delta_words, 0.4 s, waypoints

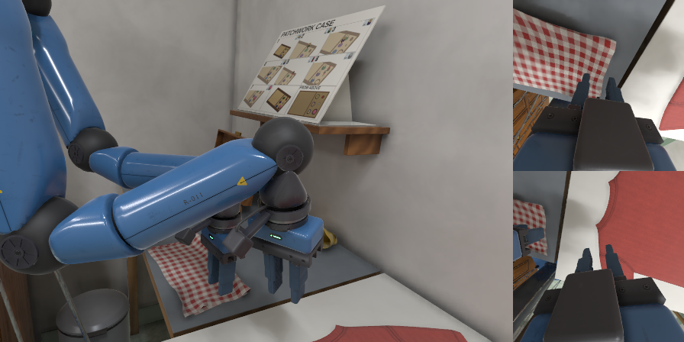R 63 281 418, 12 98 17, 84 -1 -54, 28. L -50 378 564, -1 100 2, 58 2 -81, 33. Base. Camera 420, 2 24 97, 100 -6 0

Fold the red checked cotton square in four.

R left 1 L left 1 down 29 tipaway 1 ccw 1 open 6 B500500500
